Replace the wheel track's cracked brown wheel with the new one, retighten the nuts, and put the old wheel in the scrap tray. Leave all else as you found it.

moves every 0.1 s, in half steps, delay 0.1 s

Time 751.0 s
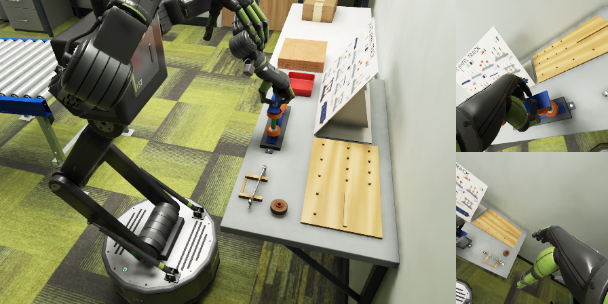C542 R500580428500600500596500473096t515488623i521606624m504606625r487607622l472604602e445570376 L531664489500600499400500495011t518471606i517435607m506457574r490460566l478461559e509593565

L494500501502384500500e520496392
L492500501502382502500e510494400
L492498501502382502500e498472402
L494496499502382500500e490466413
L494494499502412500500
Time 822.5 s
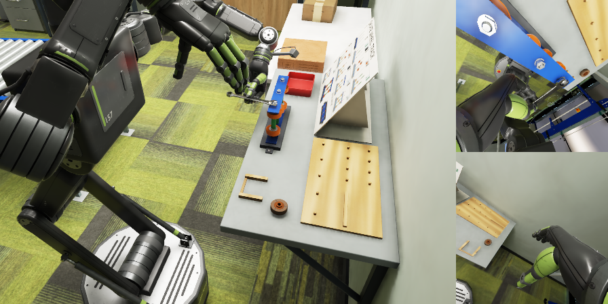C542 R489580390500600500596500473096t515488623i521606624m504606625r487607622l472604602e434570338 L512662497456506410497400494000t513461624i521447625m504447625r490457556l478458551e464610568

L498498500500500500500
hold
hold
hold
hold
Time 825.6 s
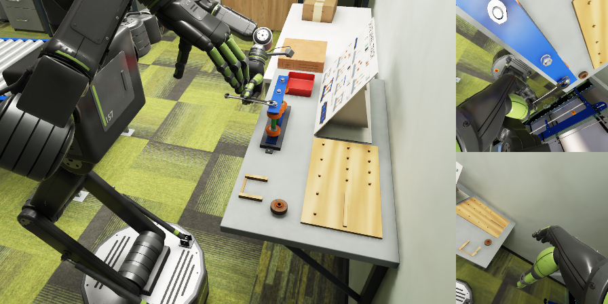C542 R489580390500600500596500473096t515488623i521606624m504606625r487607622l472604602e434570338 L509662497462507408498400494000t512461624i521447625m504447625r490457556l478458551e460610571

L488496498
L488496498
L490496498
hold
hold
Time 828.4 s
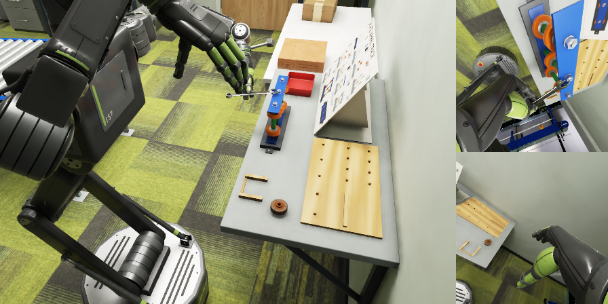C542 R489580390500600500596500473096t515488623i521606624m504606625r487607622l472604602e434570338 L512662505504507400500400493000t512461624i521447625m504447625r490457556l478458551e440613577

L504498501
L504498501
L506498501
L506496501
L504496501
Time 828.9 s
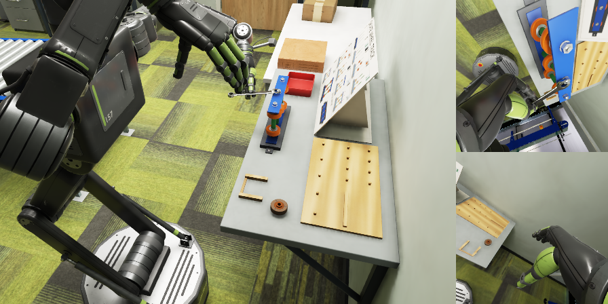C542 R489580390500600500596500473096t515488623i521606624m504606625r487607622l472604602e434570338 L513663506504507400501400493000t512461624i521447625m504447625r490457556l478458551e441613577

L506496501
L506498501
hold
hold
hold
L498496500500502500500
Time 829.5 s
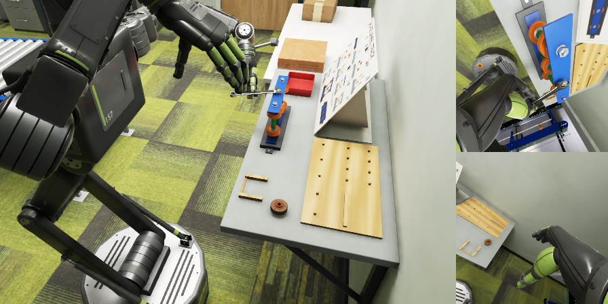C542 R489580390500600500596500473096t515488623i521606624m504606625r487607622l472604602e434570338 L515662506504507400500400493000t512461624i521447625m504447625r490457556l478458551e443613577

L498498502500506500500
L499500504500510500500
L499500506500512500500
L500498510500514500500
L500496510500514500500
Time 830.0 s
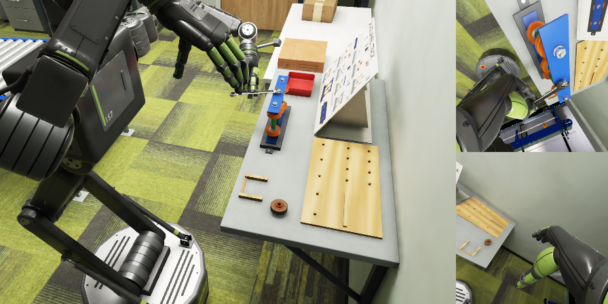C542 R489580390500600500596500473096t515488623i521606624m504606625r487607622l472604602e434570338 L515663507498507400500400493000t512461624i521447625m504447625r490457556l478458551e445612576

L500496510500516498500
L500498510500516498500
L500498510500516500500
L502496512500516500500
L502496512500516500500
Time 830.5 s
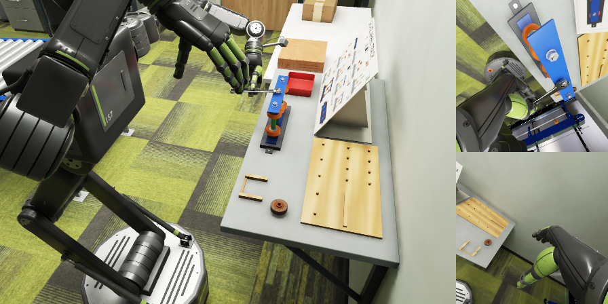C542 R489580390500600500596500473096t515488623i521606624m504606625r487607622l472604602e434570338 L515663510483507402499400493000t512461624i521447625m504447625r490457556l478458551e451612574

L504498513500516500500
L504498513500516500500
L504498513500516498500
L504498513500514498500
L504498511500512500500
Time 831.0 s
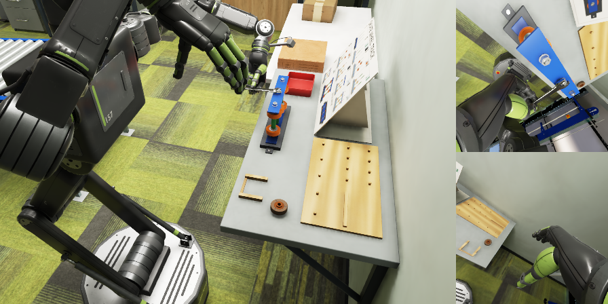C542 R489580390500600500596500473096t515488623i521606624m504606625r487607622l472604602e434570338 L516663513468507405498400494000t512461624i521447625m504447625r490457556l478458551e458611571

L505498509500510500500
L503498509500506500500
Re500500500 L503498509500504498500e511492494
L503498509500504498500
L503496509500504500500
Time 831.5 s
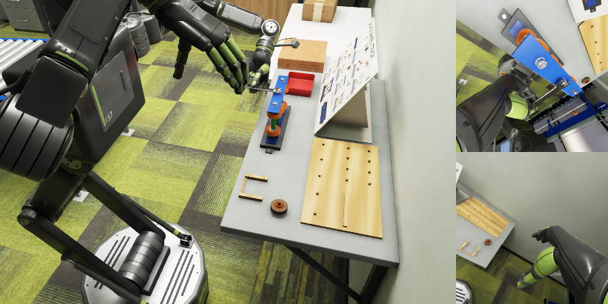C542 R489580390500600500596500473096t515488623i521606624m504606625r487607622l472604602e434570338 L516663514461506408498400494000t512461624i521447625m504447625r490457556l478458551e462610569

L503498509500504500500
L503500507500504500500
L503500507500504498500
L503498509500504498500
L503498509500504500500
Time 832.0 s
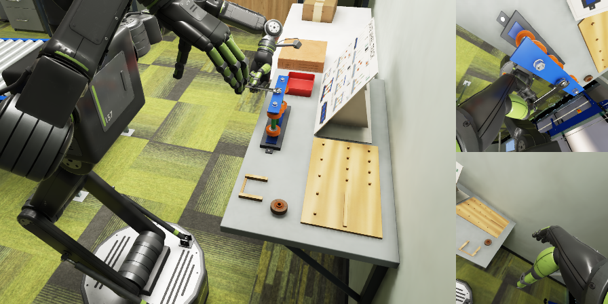C542 R489580390500600500596500473096t515488623i521606624m504606625r487607622l472604602e434570338 L517663515457506410497400494000t512461624i521447625m504447625r490457556l478458551e464610568

L503498509500504500500
L503498507500504500500t502479491i499513494m501512493
L503498507500504500500
L503498507500504498500
L505498507500504498500t502478490m498509495
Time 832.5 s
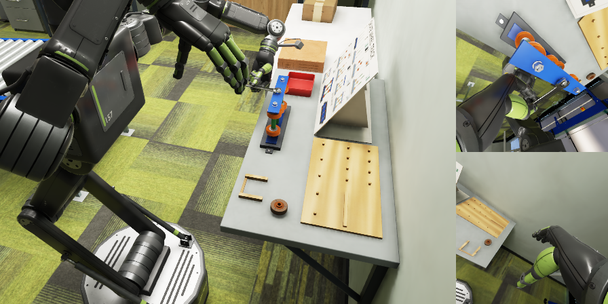C542 R489580390500600500596500473096t515488623i521606624m504606625r487607622l472604602e434570338 L517663516453506412497400494000t513461624i522448625m508447625r490457556l478458551e467610567

L498498500500500500500
L498498498500500500500
hold
hold
hold
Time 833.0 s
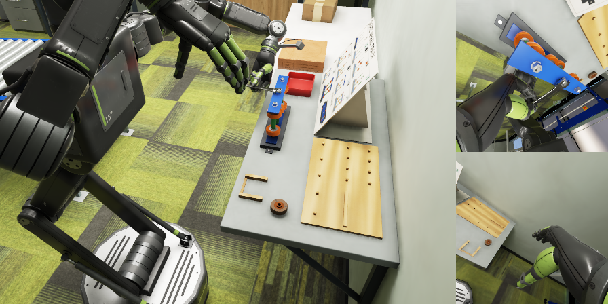C542 R489580390500600500596500473096t515488623i521606624m504606625r487607622l472604602e434570338 L517663516451506413497400494000t513461624i523448625m507447625r490457556l478458551e467610566

hold
L498496498500496498500
L495496495500490498500
L493496495500488500500
L491496492500488500500t503478491
